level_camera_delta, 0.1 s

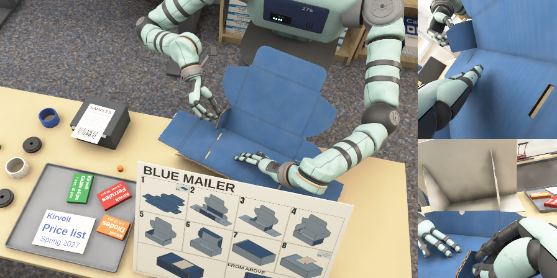R 34 869 646, 72 57 -39, -48 0 -88, 2, tips 13 32 104, 18 48 106, 4 47 105. L 161 957 490, -13 99 3, 77 12 -62, 25, tips 47 -88 62, 22 -121 81, 4 -129 85. Base. Camera 1717, 1 84 54, 100 -2 0

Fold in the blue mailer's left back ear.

R512499495500500500501t500499500i499500500m500500500 L501510499497500494485t500500500i500500501m502523518 B500500500
